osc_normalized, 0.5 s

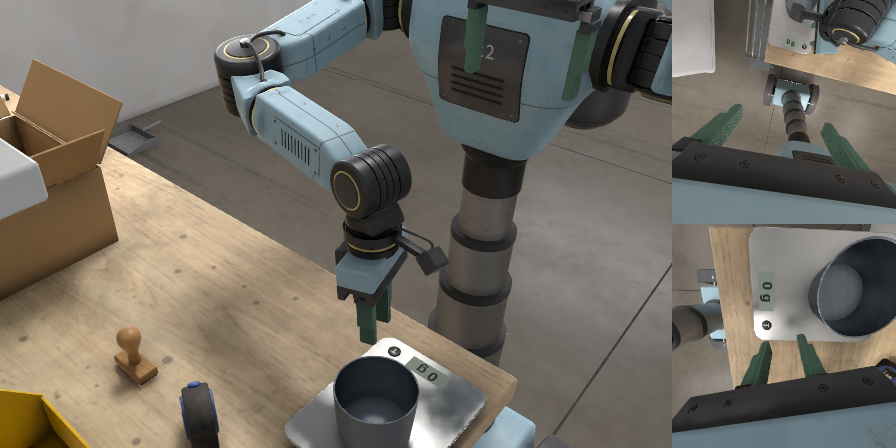R 425 72 87, 1 9 -100, 97 26 3, 36. L 260 133 392, 0 0 -100, 0 -100 0, 110. Camera 895 417 651, -61 -54 -57, -66 75 0

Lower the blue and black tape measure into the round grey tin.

[0.530, -0.217, 0.206, 0.277, -0.016, -0.499, -0.16, 0.000, 0.000, 0.000, 0.000, 0.000, 0.000, -1.00]
